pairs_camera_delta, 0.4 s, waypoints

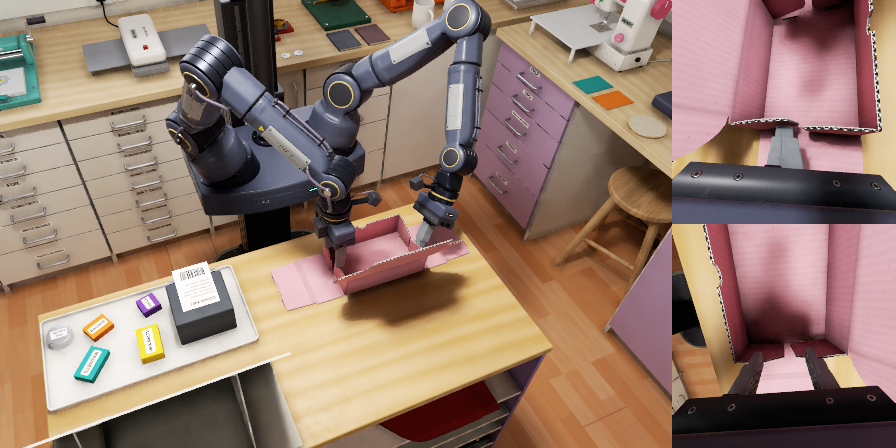R -4 64 1287, -2 69 72, 40 67 -63, 53. L 197 53 1357, -37 89 26, -36 -40 84, 0. Base. Camera 1051, 2 -69 -73

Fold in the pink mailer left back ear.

R: position x=-1 y=+8 z=+9 rotation rx=+0.4 ry=+0.0 rz=+0.1 grip=+1 | L: position x=-26 y=+23 z=-25 rotation rx=+0.4 ry=-0.1 rz=-0.1 | base forward=+0 left=+0 turn_left=+0.0
